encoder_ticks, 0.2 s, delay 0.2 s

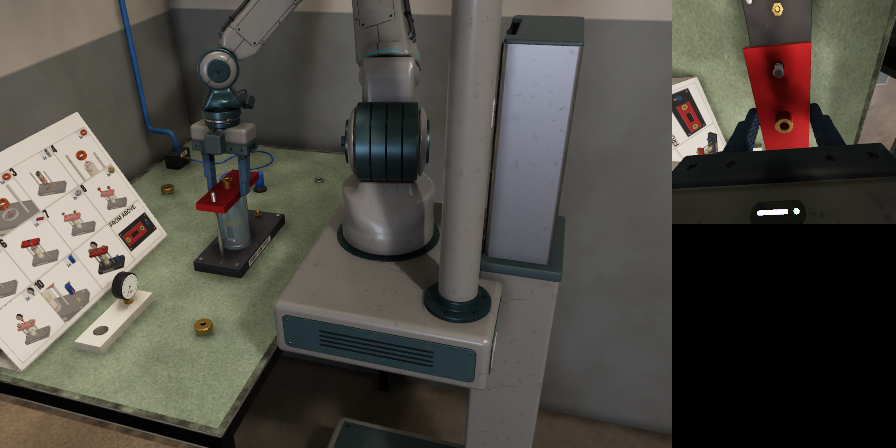R joints -103 -40 -108 134 -50 44 120, 394 -87 146, 0 10 -100, -100 -1 -1, 58. Torso joints 555. Base. Camera -162 836 671, 30 -81 -50, -95 -32 -5
880,1592,822,3573,1483,2554,3413,58,555,0,0,2048

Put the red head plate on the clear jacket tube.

876,1591,817,3574,1479,2551,3417,49,555,0,0,2048
